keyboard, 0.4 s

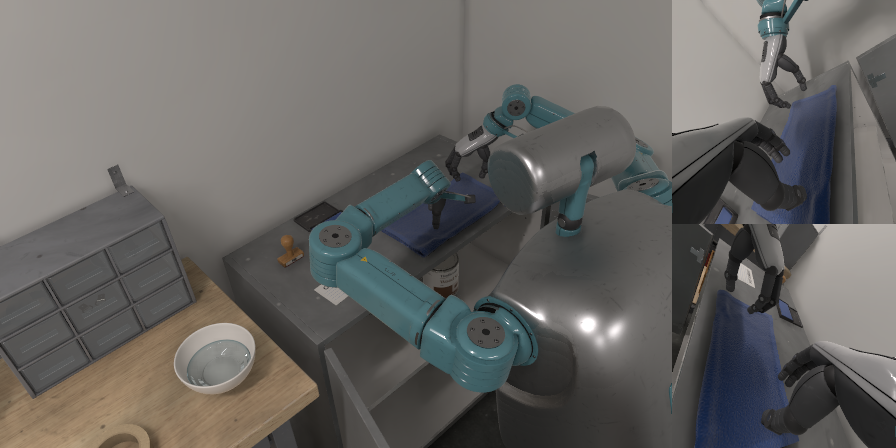R 244 859 1264, 0 100 7, -100 0 6, 46, tips 15 16 124, 21 77 125, 4 77 125. L 137 861 1112, 1 99 11, -11 11 -99, 46, tips 15 -16 124, 21 -78 125, 4 -78 125. Camera 1735, -7 61 79, 99 12 0

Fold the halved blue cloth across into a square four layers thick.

R> a30 f1 s2 k1 q15 x1 L> d13 w15 k2 e15 j1
